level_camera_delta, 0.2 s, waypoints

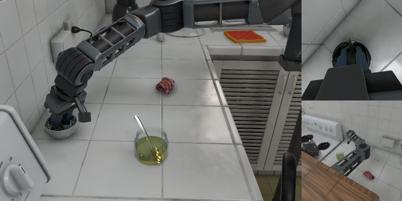R -256 487 712, -36 89 29, 62 0 79, 22. Camera 1432, 0 51 86, 100 -1 0

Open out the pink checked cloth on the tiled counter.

R502484499500500500500
